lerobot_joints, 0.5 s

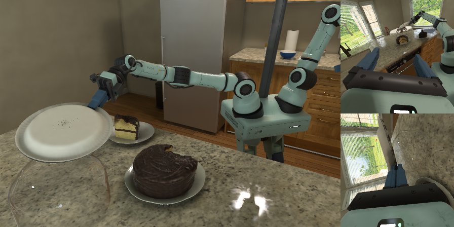R joints 100 61 119 44 102 -49 58, 259 -861 225, 72 -55 -42, -44 11 -89, 6. L joints 9 -11 -11 129 65 84 31, 273 117 286, 20 -98 -7, -90 -16 -40, 94. Torso joints 340. Camera 1025 -790 532, -88 21 -42, 24 97 -2
{"right_j1.pos": 100.4, "right_j2.pos": 61.0, "right_j3.pos": 118.7, "right_j4.pos": 43.6, "right_j5.pos": 102.2, "right_j6.pos": -49.5, "right_j7.pos": 58.1, "right_grip.pos": 7, "left_j1.pos": 8.5, "left_j2.pos": -11.4, "left_j3.pos": -11.4, "left_j4.pos": 128.6, "left_j5.pos": 64.9, "left_j6.pos": 84.3, "left_j7.pos": 30.6, "left_grip.pos": 100, "t1.pos": 339.7}

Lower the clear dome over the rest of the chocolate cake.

{"right_j1.pos": 103.8, "right_j2.pos": 61.0, "right_j3.pos": 120.7, "right_j4.pos": 44.2, "right_j5.pos": 104.4, "right_j6.pos": -53.2, "right_j7.pos": 56.5, "right_grip.pos": 0, "left_j1.pos": 8.5, "left_j2.pos": -11.4, "left_j3.pos": -11.4, "left_j4.pos": 128.7, "left_j5.pos": 64.9, "left_j6.pos": 84.3, "left_j7.pos": 30.6, "left_grip.pos": 100, "t1.pos": 339.7}
